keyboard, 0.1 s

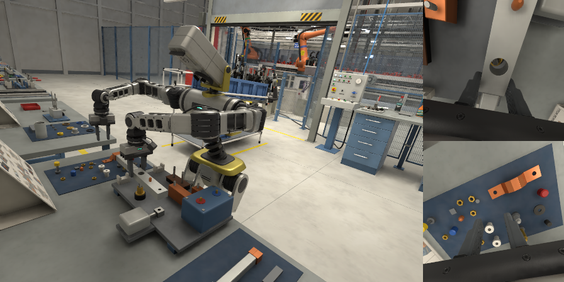R -507 442 1115, 0 100 0, 81 0 58, 36. L -245 451 811, 1 100 0, -73 1 -68, 40. Base. Camera 588, 3 34 94, 99 -10 0

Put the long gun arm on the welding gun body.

L> a1 f1 w2 x10
